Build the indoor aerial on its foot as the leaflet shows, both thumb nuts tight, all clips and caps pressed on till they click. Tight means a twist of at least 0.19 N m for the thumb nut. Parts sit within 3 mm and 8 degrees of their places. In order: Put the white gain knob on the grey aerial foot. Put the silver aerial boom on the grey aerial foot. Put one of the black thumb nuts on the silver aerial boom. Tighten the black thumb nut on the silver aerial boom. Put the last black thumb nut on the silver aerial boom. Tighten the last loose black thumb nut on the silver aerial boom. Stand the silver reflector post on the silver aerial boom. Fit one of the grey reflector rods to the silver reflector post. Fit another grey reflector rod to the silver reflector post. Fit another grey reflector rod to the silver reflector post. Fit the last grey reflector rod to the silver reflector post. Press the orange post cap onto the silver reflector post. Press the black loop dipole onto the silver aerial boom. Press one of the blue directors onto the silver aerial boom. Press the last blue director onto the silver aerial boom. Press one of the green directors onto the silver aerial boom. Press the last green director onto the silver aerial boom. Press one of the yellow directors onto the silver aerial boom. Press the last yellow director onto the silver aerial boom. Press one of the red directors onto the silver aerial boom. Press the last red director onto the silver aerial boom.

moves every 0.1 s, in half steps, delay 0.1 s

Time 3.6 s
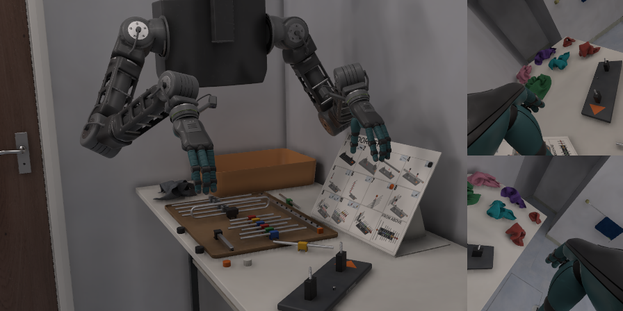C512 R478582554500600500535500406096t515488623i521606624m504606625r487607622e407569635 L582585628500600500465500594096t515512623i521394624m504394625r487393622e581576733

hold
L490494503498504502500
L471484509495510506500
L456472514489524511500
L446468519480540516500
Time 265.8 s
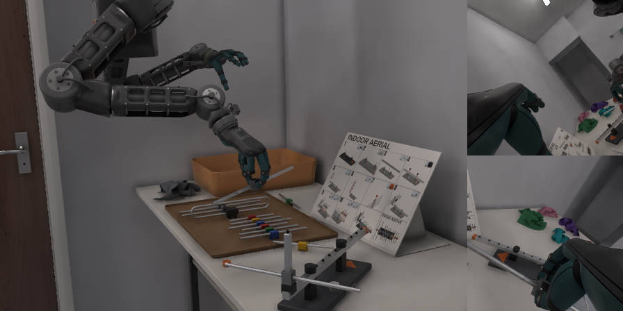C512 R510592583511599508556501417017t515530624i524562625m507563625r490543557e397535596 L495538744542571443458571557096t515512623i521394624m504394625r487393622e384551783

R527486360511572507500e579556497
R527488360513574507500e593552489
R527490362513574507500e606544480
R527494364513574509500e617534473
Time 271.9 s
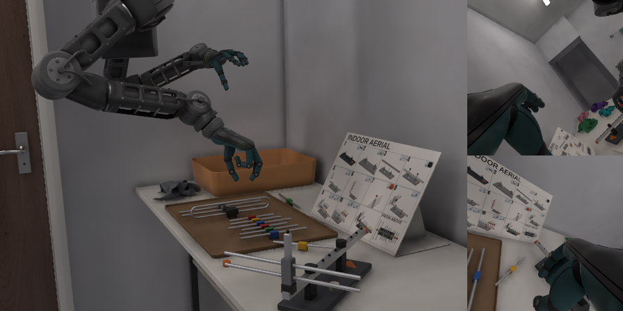C512 R500598632510599495599490500029t515525624i524569625m507568626r490540566e396525586 L495538744542571443458571557096t515512623i521394624m504394625r487393622e384551783

R475524636489424505500
R475526636489426507500
R477528634489426507500
R477532634489426507500
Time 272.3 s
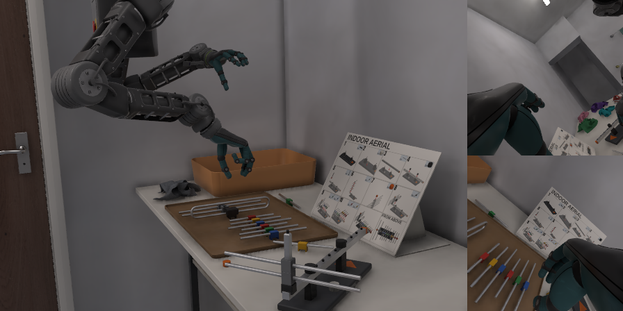C512 R495602657510599492589495546029t515525624i524569625m507568626r490540566e414534580 L495538744542571443458571557096t515512623i521394624m504394625r487393622e384551783

R477534632487426507500
R476536632487426509500
R477538632489426511500
R480542631489426511500
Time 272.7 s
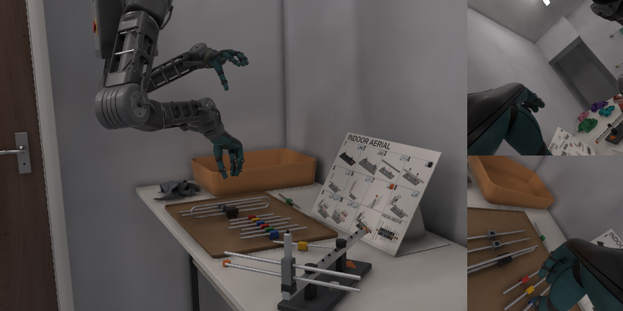C512 R490609685509599487554506584029t515525624i524569625m507568626r490540566e437547588 L495538744542571443458571557096t515512623i521394624m504394625r487393622e384551783

R480546629489424511500
R480552627489426513500
R483560621489426513500
R483570613489426513500
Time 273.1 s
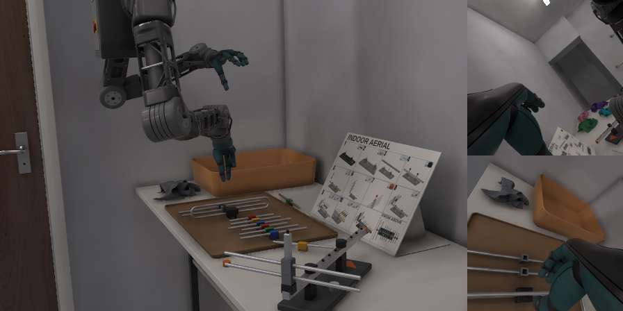C512 R486620712509598484502516599029t515525624i524569625m507568626r490540566e459557610 L495538744542571443458571557096t515512623i521394624m504394625r487393622e384551783

R484576603489430513500
R491576575493452509500
R496568546497476506500
R497544516498492502500
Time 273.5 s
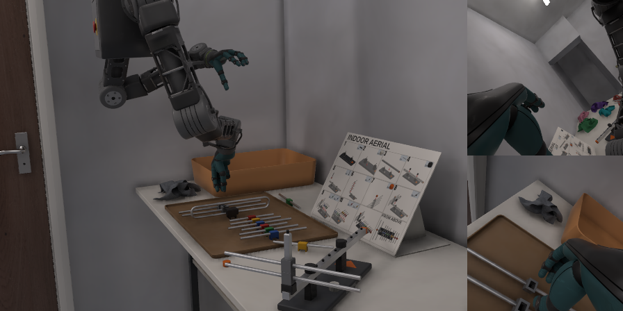C512 R483636729509598481466521591029t515525624i524569625m507568626r490540566e470557632 L495538744542571443458571557096t515512623i521394624m504394625r487393622e384551783

hold
R504502500500500500500
hold
hold
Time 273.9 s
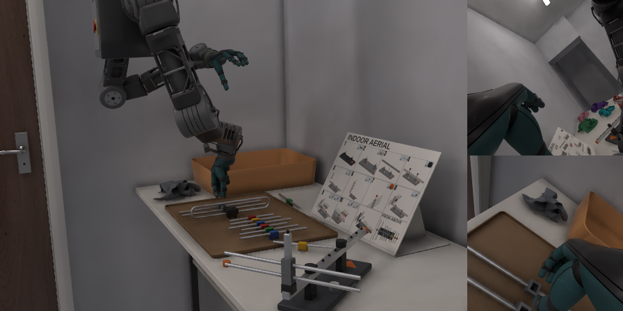C512 R483636729509598481465521591029t515525624i524569625m507568626r490540566e470557634 L495538744542571443458571557096t515512623i521394624m504394625r487393622e384551783

R494514501t500501500i499499500m500499500
R492530501502498502500
R492544501i500499500
R496544500500500500500
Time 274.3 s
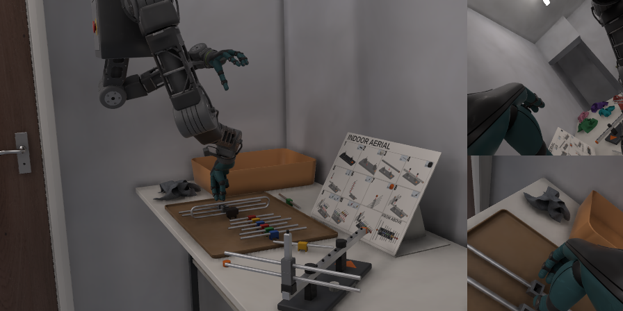C512 R482643730508598481464520591027t515526624i524568625m507567626r490540566e469558636 L495538744542571443458571557096t515512623i521394624m504394625r487393622e384551783

R498530500
hold
hold
hold
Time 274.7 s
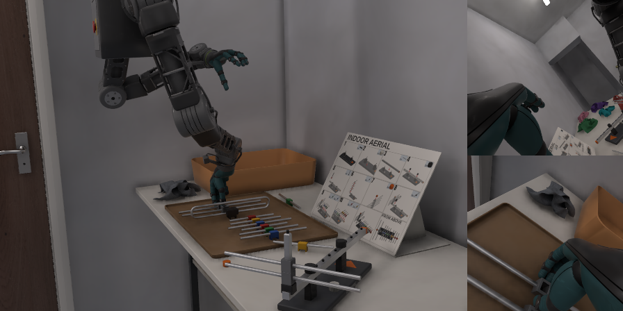C512 R482646730508598481465521591027t515526624i524568625m507567626r490540566e469558638 L495538744542571443458571557096t515512623i521394624m504394625r487393622e384551783

Rt500505500i500495500m500494500
hold
Rt500505500i500494500m500494500
Rt500501500i500499500m500498500
Rt501508498i499496499m499496498r500500499
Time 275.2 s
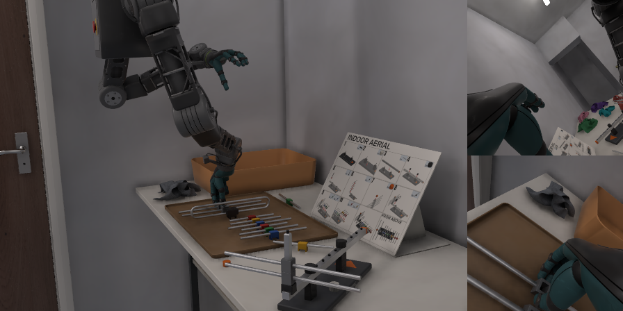C512 R482645730508598481465521591020t515528625i524563626m507563626r490540566e469558638 L495538744542571443458571557096t515512623i521394624m504394625r487393622e384551783

Rt501516495i499493497m499492496r500500497
R500498500t502521493i498491497m499490495
R500480500r500500497
R500458496500502500500i499490497m500489496r500500497
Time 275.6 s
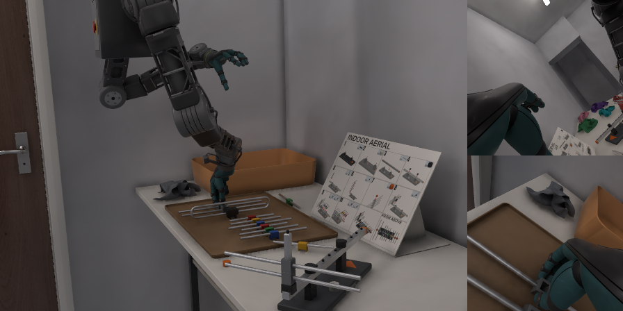C512 R482645729508598481465521591018t515530624i523563625m506562625r490540563e469558637 L495538744542571443458571557096t515512623i521394624m504394625r487393622e384551783

R504438476502514498500t501519494i499489497
R511426449505528494500r500501497
R516424417507548491500e453500381
R520428395511564489500e426492366
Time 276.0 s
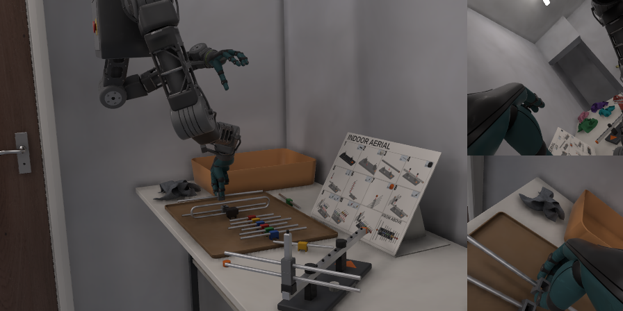C512 R483631723509598483478519596017t515530624i524562626m507562626r490541559e465558620 L495537744542571443458571557096t515512623i521394624m504394625r487393622e384551783

R519436381513574489500m499489495r500501497
R524442374513576489500
R526448370511576489500
R526454368511574489500
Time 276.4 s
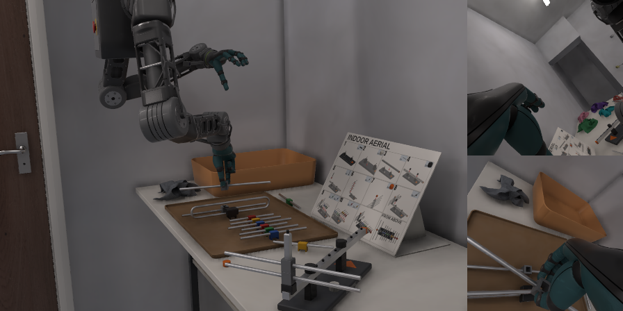C512 R488618698508599488531509595017t515530624i524562626m507562626r490542556e445551594 L495537744542571443458571557096t515512623i521394624m504394625r487393622e384551783

R525458366511574491500
R525460364511574491500
R527462364511576491500
R527466364513576493500
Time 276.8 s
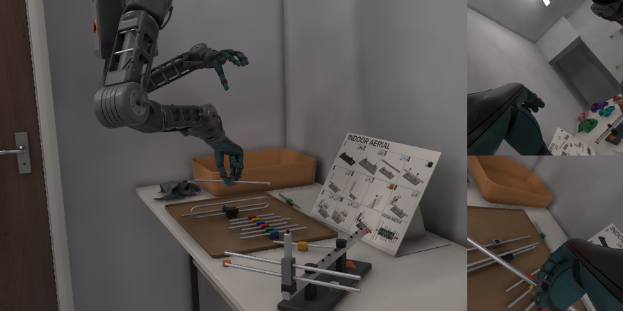C512 R493609670508599492575499566017t515530624i524562626m507562626r490542556e423538580 L495537744542571443458571557096t515512623i521394624m504394625r487393622e384551783

R527468362513574495500
R527470358511574495500
R527472358511576495500
R527474358510576497500
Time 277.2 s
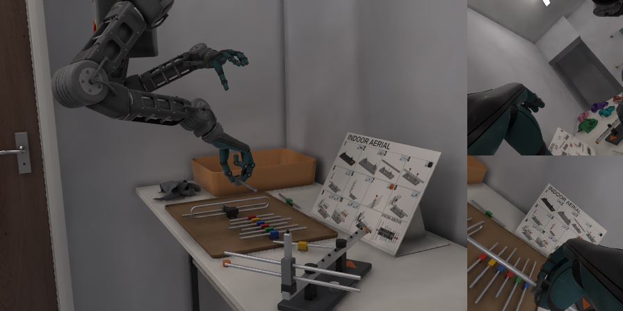C512 R500601638509600498599491510017t515530624i524562626m507562626r490542556e402527582 L495538744542571443458571557096t515512623i521394624m504394625r487393622e384551783

R527474358512576499500
R528476356512576499500
R526478356512576499500e481514536
R525480358512576501500e499526528
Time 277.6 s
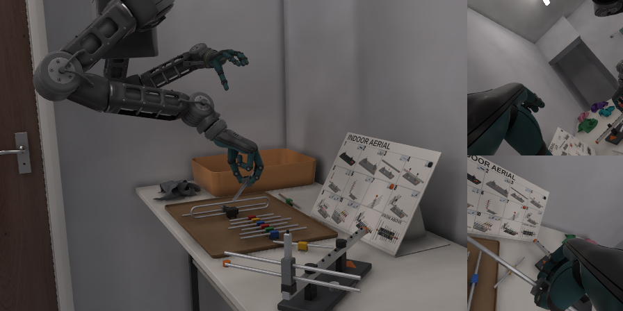C512 R505596609510599504590493457017t515530624i524562626m507562626r490542556e393526590 L495538744542571443458571557096t515512623i521394624m504394625r487393622e384551783

R528480356512576503500e518540526
R528482356512576503500e536550521
R526484356512578505500e553556513
R525486358513578507500e572558505
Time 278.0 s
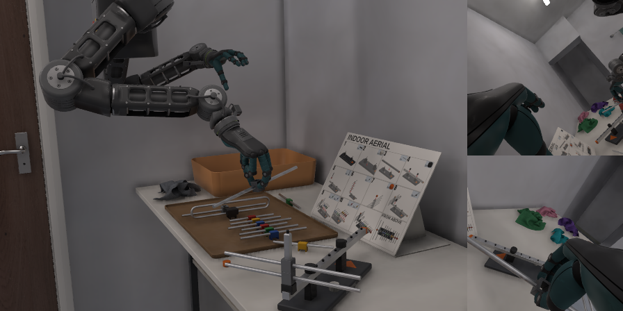C512 R511592579511599508555501416017t515530624i524562626m507562626r490542556e400536593 L495538744542571443458571557096t515512623i521394624m504394625r487393622e384551783

R527488360513576507500e587554496
R525490362513576507500e600548487
R523492364513576509500e613538478
R523496368513576509500e621524471
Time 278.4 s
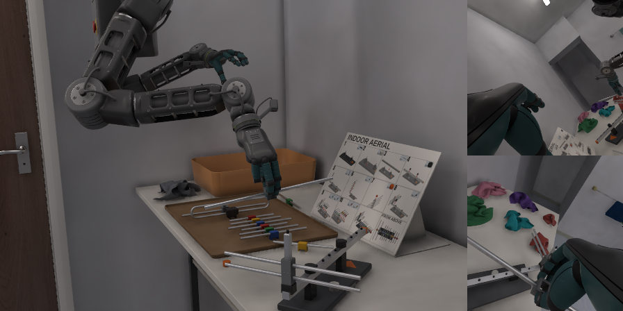C512 R516590551511599513504513401017t515530624i524562626m507562626r490542556e420545591 L495538744542571443458571557096t515512623i521394624m504394625r487393622e384551783

R524502374513576509500e628510466
R521508385513574511500e626496466
R515516409511558509500
R510522435507538507500
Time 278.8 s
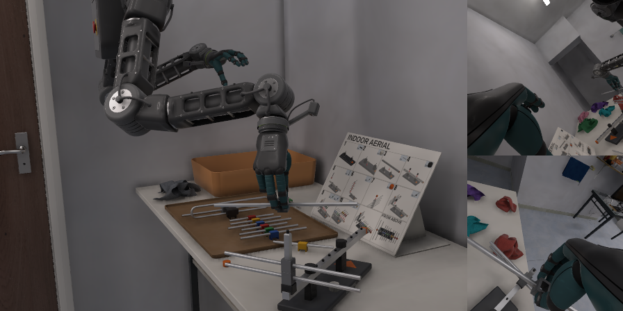C512 R521590528512598518456521413017t515530624i524562626m507562626r490542556e444545584 L495537744542571443458571557096t515512623i521394624m504394625r487393622e384551783

R501520466504520504500
hold
hold
R500502500
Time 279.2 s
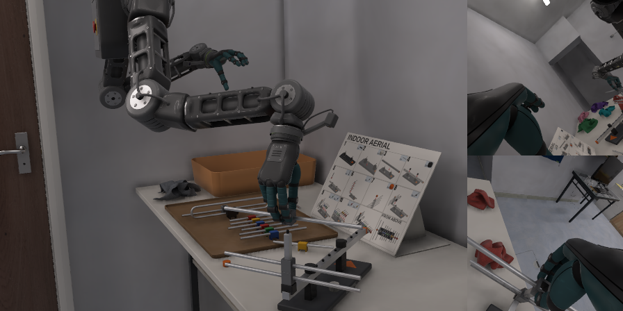C512 R521593524512598519448522418017t515530624i524562626m507562626r490542556e449544583 L495538744542571443458571557096t515512623i521394624m504394625r487393622e384551783

R500504500498500500500
R500516504492500503500
R497528506487498507500
R497528506489498507500
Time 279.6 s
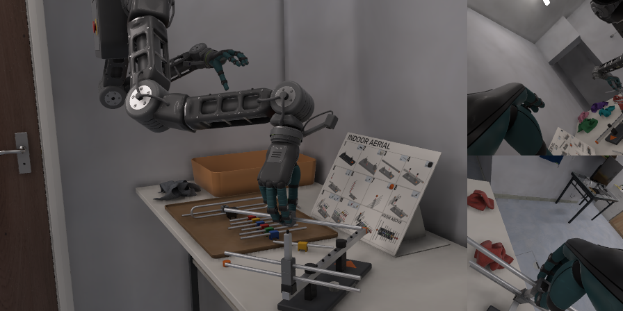C512 R521595524510598515448518417017t515530624i524562626m507562626r490542556e449545584 L495538744542571443458571557096t515512623i521394624m504394625r487393622e384551783

R498518502
R500514500
R500516500
R500512500
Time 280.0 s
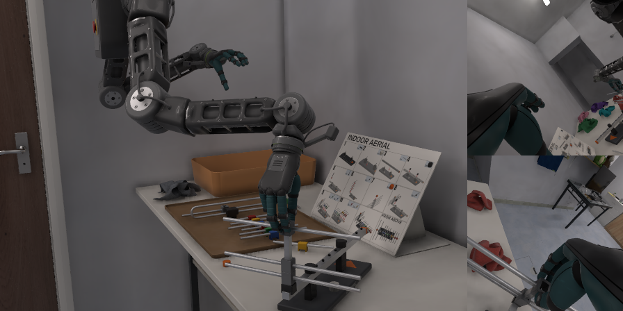C512 R520600525508599511448514416017t515530624i524562626m507562626r490542556e449546585 L495538744542571443458571557096t515512623i521394624m504394625r487393622e384551783

hold
hold
R500522500
R500542500
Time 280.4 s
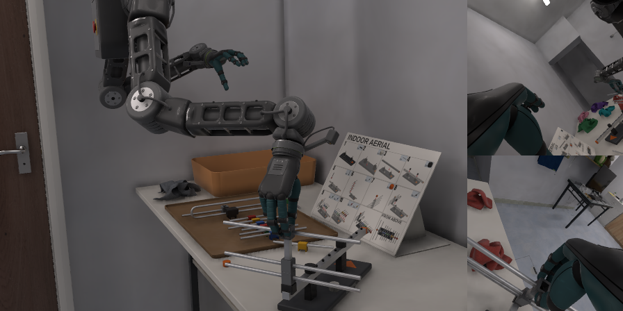C512 R520601525508599511448514416017t515530624i524562626m507562626r490542556e449546585 L495538744542571443458571557096t515512623i521394624m504394625r487393622e384551783

R500554502
R500548500
R500530500
hold
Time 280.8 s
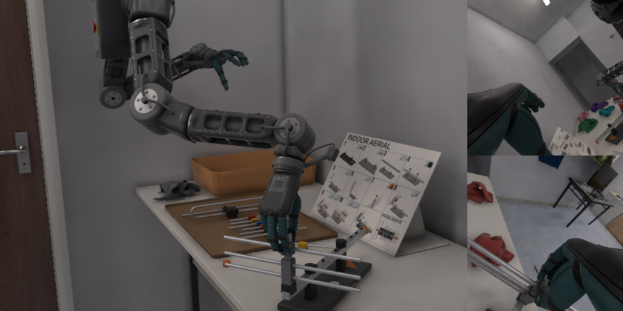C512 R520611525508599512448514416017t515530624i524562626m507562626r490542556e451547587 L495538744542571443458571557096t515512623i521394624m504394625r487393622e384551783

hold
hold
Rt501510498i499495499m499494498
R500494500t499500500i500499500m500499500
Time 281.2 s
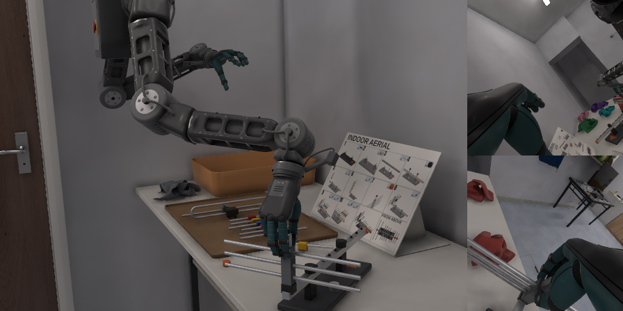C512 R521611525508599511448514416018t515530624i524562626m507562626r490542556e451547587 L495538744542571443458571557096t515512623i521394624m504394625r487393622e384551783

R498478498t500498500i500502500m500502500e491494491
R496460496t500496500i500504500m500504500
R497446494t500495499i500506499m500507499r500499502
R496444496m500505500r500499505
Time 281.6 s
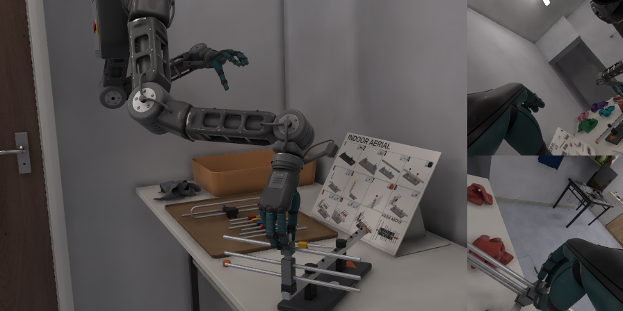C512 R520602524508599511448514416029t515525624i524568625m507568625r490541557e449546585 L495537744542571443458571557096t515512623i521394624m504394625r487393622e384551783

R495442508500496500500t500499500m500502500r500498506
R493442528500486498500r500499506
R488452559498462498500r500500505
R484466589494438495500t500501500r500500503e396500512
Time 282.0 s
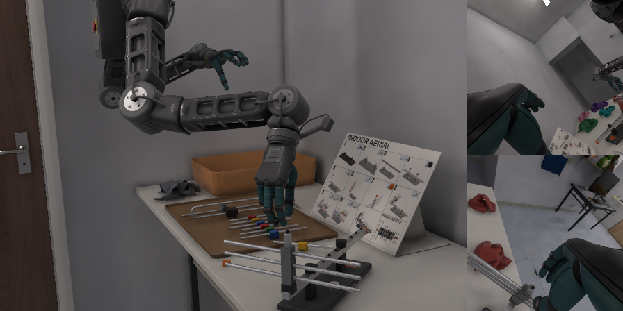C512 R519592530508599511459513410030t515524624i524569625m507569626r490540564e441546585 L495537744542571443458571557096t515512623i521394624m504394625r487393622e384551783

R480482611494426495500i500499500e380492517
R479490621495424493500r500500501e382484521
R480496627495422493500e387474522
R480502631495422493500e396464516
